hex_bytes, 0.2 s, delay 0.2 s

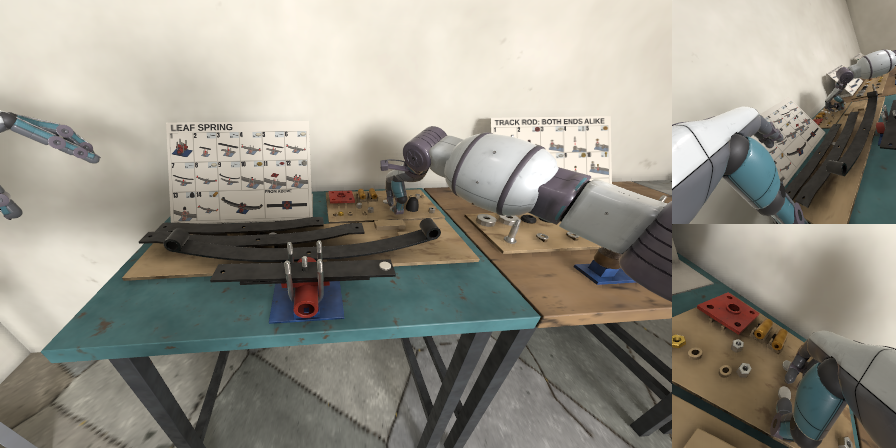R 186 388 739, 0 100 0, -8 0 100, 13, tips 24 35 133, 26 82 135, 8 55 93. L -505 170 433, 38 89 24, -52 42 -74, 119, tips 21 14 152, 30 -130 154, 6 -130 154. Base. Head -4 31. Camera 403, 0 52 86, 100 0 0

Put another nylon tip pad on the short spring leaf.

800800800800800800F368008198008007E6800800800800800800800800800800000800800800800800800800800800800800800800800
